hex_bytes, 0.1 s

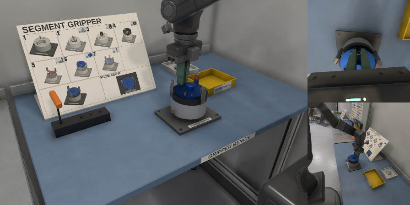R 95 342 720, 0 100 0, 75 0 67, 9. Base. Camera 459, 1 51 86, 100 -1 0

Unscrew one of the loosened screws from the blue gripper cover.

7F27FE7FF7FF80B56FFFF800800800
